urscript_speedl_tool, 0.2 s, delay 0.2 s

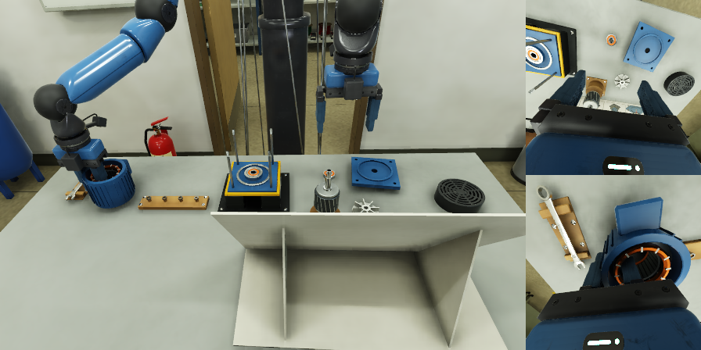R -449 481 590, -2 100 0, 100 2 -7, 29. L 155 342 583, 0 100 0, 100 0 -5, 94. Camera 525, -4 63 78, 100 6 0

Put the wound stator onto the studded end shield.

speedl(in_tool([0.001, 0.003, -0.058, 0.00, 0.00, 0.00]), a=5) # right
rq_move(255) # right
speedl(in_tool([0.000, 0.001, 0.000, 0.00, 0.00, 0.00]), a=5) # left
rq_move(0) # left
